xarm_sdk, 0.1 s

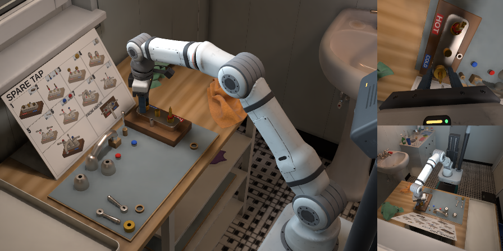R 704 -92 86, 0 0 -100, -43 90 0, 39. Base. Camera -123 968 1215, 39 -63 -67, -84 -54 1
arm.set_servo_cartesian([704.4, -91.5, 86.3, 179.9, 0.4, -154.8])
arm.set_gripper_position(305)
base.move(0.0, 0.0, 0.0)

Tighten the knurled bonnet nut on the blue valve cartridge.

arm.set_servo_cartesian([704.6, -90.8, 86.5, 179.9, 0.4, -153.9])
base.move(0.3, 0.0, 0.0)
